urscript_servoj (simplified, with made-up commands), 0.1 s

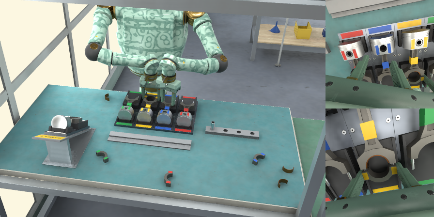R joints 72 4 -103 102 95 -98 -47, 303 46 55, 1 0 -100, -1 -100 0, 71. L joints 55 32 -57 105 109 -134 86, 440 158 135, 1 -1 -100, -39 -92 0, 50. Torso joints 400. Base. Camera 1961 375 1152, -81 -13 -57, -16 99 1
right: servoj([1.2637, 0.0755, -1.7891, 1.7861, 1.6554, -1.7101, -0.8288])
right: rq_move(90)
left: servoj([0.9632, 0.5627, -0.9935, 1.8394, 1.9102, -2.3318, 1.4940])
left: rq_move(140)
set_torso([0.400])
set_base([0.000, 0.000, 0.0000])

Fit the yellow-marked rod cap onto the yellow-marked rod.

right: servoj([1.2656, 0.0783, -1.7835, 1.7753, 1.6579, -1.7076, -0.8434])
right: rq_move(127)
